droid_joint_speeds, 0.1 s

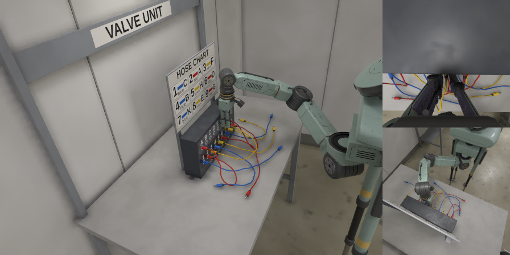R joints 54 108 -69 82 104 -109 34, 758 -93 172, 6 0 -100, 0 -100 0, 13. Torso joints 589. Base. Camera 267 990 934, 46 -70 -54, -87 -48 -11

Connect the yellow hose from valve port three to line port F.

[-0.05, 0.00, -0.03, -0.07, 0.01, -0.03, 0.04, 0.79, 0.000, 0.000, 0.000, 0.00]
